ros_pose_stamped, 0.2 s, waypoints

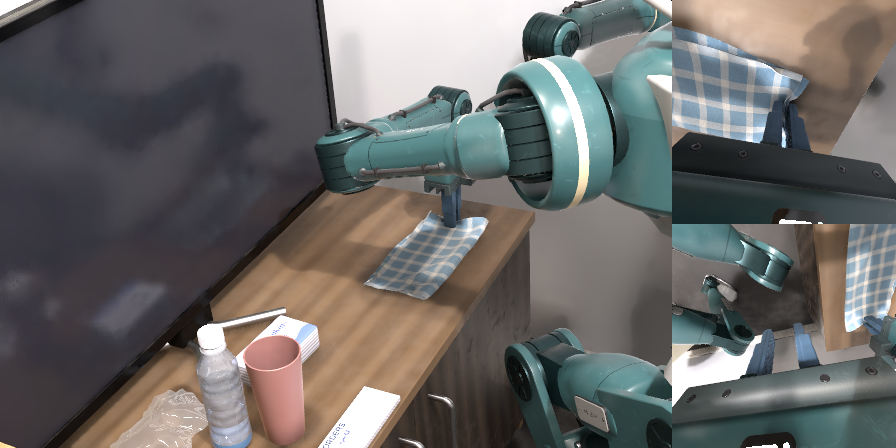R 249 112 696, 0 1 -100, 72 70 0, 26. L 481 182 514, -2 3 -100, 69 -72 -4, 6. Camera -954 711 1421, 84 -19 -51, -28 -95 -11
right_pose: {position: {x: 0.2486, y: 0.1123, z: 0.6955}, orientation: {x: -0.389, y: -0.921, z: -0.003, w: 0.001}}
right_gripper: {position: 0.0260}
left_pose: {position: {x: 0.4806, y: 0.1822, z: 0.5138}, orientation: {x: -0.929, y: -0.370, z: 0.005, w: 0.019}}
left_gripper: {position: 0.0064}

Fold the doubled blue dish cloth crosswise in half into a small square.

right_pose: {position: {x: 0.2489, y: 0.1123, z: 0.6953}, orientation: {x: -0.389, y: -0.921, z: -0.002, w: 0.001}}
left_pose: {position: {x: 0.4776, y: 0.1849, z: 0.5168}, orientation: {x: -0.929, y: -0.371, z: 0.000, w: 0.004}}
left_gripper: {position: 0.0071}
